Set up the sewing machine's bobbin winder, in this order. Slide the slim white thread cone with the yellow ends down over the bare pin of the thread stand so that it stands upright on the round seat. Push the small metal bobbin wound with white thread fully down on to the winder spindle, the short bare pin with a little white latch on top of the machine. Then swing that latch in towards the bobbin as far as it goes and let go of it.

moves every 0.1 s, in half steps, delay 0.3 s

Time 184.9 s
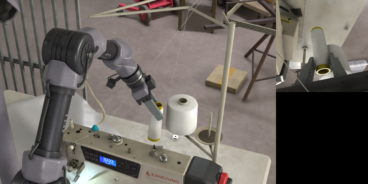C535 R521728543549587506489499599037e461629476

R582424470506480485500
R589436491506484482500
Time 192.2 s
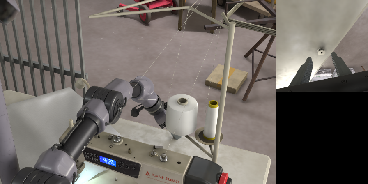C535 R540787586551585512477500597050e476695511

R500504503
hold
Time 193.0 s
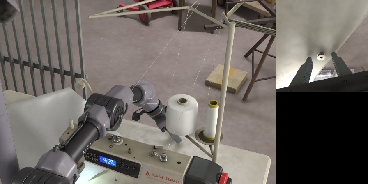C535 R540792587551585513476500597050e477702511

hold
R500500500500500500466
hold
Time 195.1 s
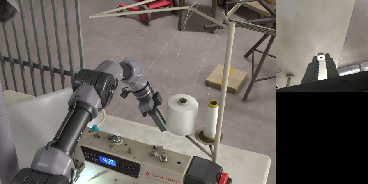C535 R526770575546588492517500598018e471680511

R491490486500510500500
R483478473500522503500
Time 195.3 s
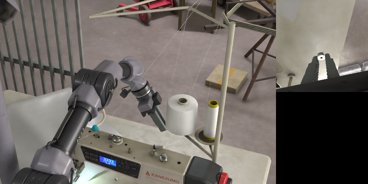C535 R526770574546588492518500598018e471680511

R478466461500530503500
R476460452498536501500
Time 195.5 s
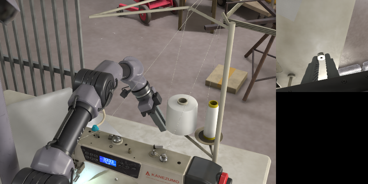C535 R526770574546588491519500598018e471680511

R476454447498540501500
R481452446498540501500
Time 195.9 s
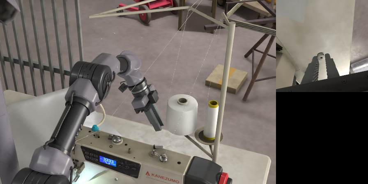C535 R521762565542589482541499591018e469672509

R487450438496540498500
R490450435494540499500
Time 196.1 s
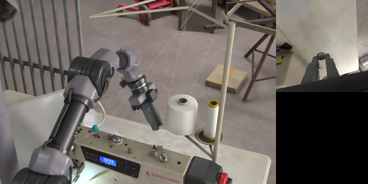C535 R519757560539589476554499584018e469667507

R493448435494540499500
R493448438493540498500
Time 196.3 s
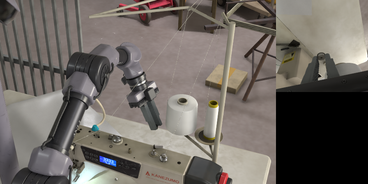C535 R517752553536588470565499576018e469663505

R493450438493540498500
R496452439493540498500
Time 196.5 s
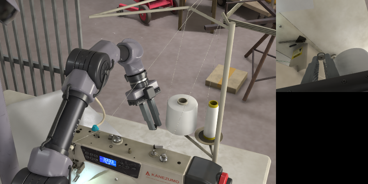C535 R516746546532588465576499566018e469658502

R497452437493540498500
R496454439494540499500
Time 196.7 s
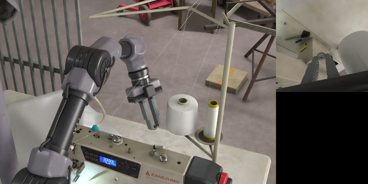C535 R515741540527587459584499554018e470654499

R497456440493540501500
R499456443493540501500
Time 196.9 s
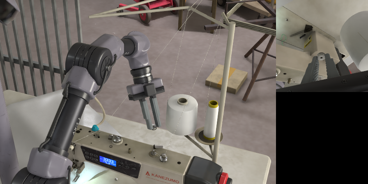C535 R515736533521586454591499541018e471651496

R500460448493540501500
R500464448493540501500
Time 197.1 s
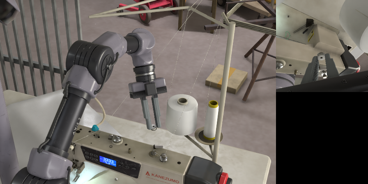C535 R514731527515586451596499527018e472648493

R503470453494540499500
R505476459496540501500
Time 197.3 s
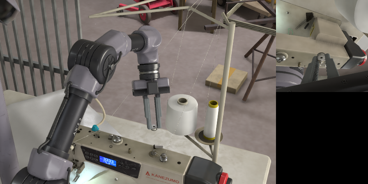C535 R514726521507585447599500513018e474646490

R503486466498538501500
R503496472498538501500
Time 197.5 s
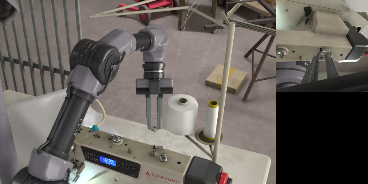C535 R514722516499584446600500498018e475644488

R503510479500538500500
R504524486502538499500
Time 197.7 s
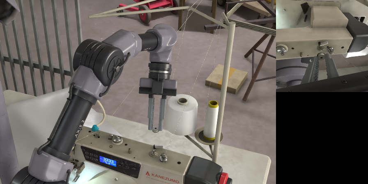C535 R514720512491583446599500483018e478643485

R497536487504530499500
R490542485504520499500
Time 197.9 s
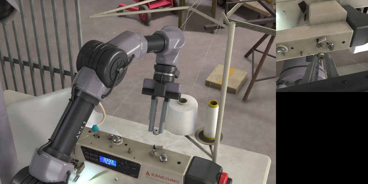C535 R514720509483583447595500469018e480643483

R488528486504512499500
R494512490
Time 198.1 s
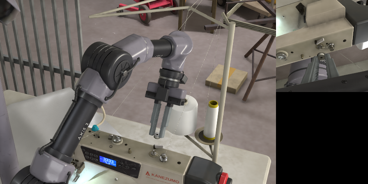C535 R515723508476584451590500456018e483643482

hold
hold
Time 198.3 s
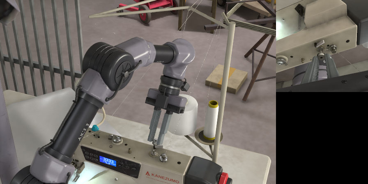C535 R513728506473584453587500451018e484643481

hold
R498506494
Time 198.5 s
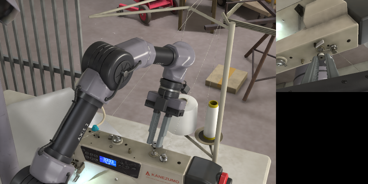C535 R513729505473585454587501450018e484642479

R495512491
R496512493
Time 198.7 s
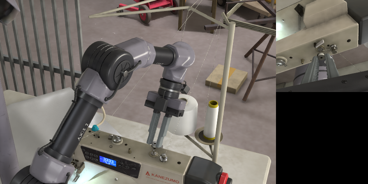C535 R513729505473585454587501450018e484642479

R497512497
R499510498
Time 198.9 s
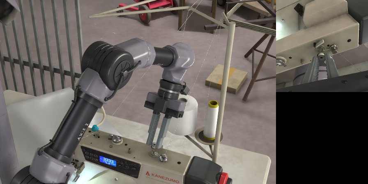C535 R512730504473585454587501450018e484641479

hold
R499504498
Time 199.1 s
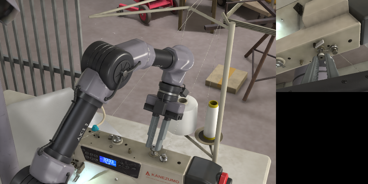C535 R512731504473585454587501450018e483641479

hold
R499502498
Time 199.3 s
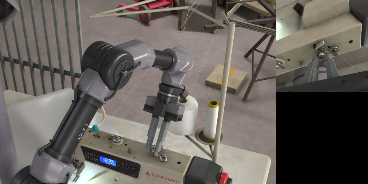C535 R512732504473585454587501450018e484641479

R500502497
hold
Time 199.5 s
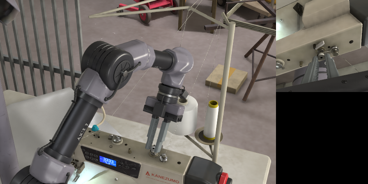C535 R512732503473585454587501450018e484641479

hold
R500506500
R500512500
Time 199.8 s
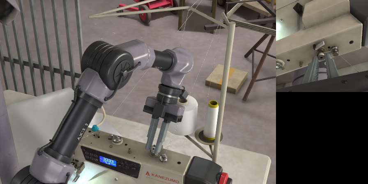C535 R512733503473585455587501450018e483641479

R500514500
R499512498
R499508498
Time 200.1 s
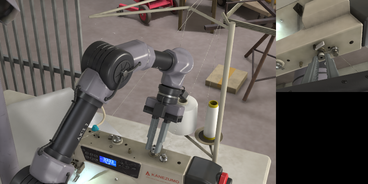C535 R512733503473585455587501450018e484642479

hold
hold
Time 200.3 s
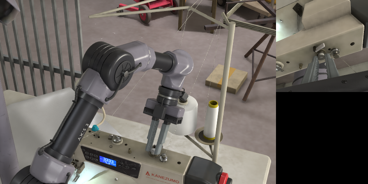C535 R512735503473585454587501450018e484642480

R499506498500500500514
R499506498500500500507
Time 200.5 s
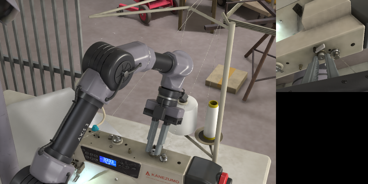C535 R512735503473585454587500450018e484642480

hold
hold
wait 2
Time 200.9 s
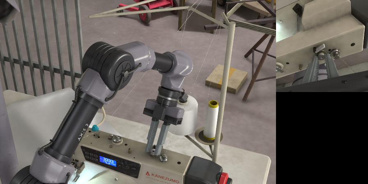C535 R512735503473585454587500450018e484642480

hold
hold
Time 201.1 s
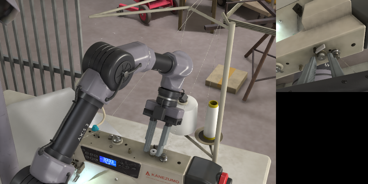C535 R511735503473585454587500450032e484642480

hold
hold
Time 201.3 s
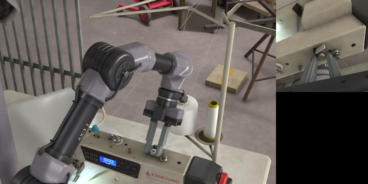C535 R512736503473585454587500450025e484642480

R500492500
R503482503
R508478516502500499500
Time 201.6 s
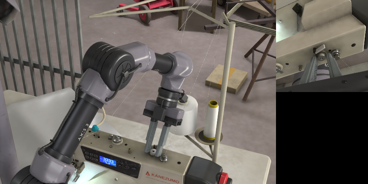C535 R512736503473585454587500450025e484642480

R513480531503500497500
R516490544505500496500
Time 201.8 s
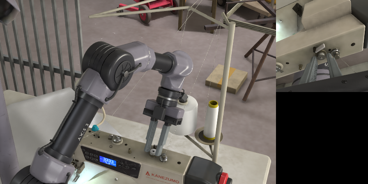C535 R512734503473585454587500450025e484642479

R518500547507500496500
R520508546507500496500
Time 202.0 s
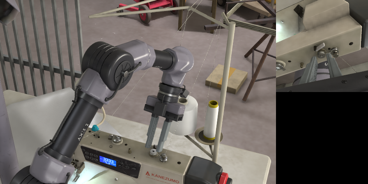C535 R513732506474586455587500450025e484642480

R519514541507500496500
R511522525
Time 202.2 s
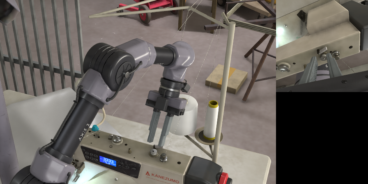C535 R515731511475587457587500450025e484644481

R501526504503500497500
R494518492
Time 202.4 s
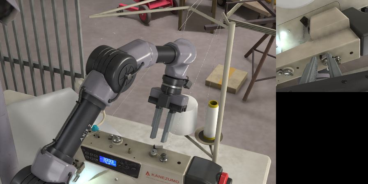C535 R517732515476588459587500450025e486647484

R490506485
R490500485
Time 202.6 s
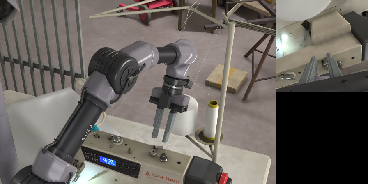C535 R518735517477589460587500450025e487649485

R491498486
R493498488
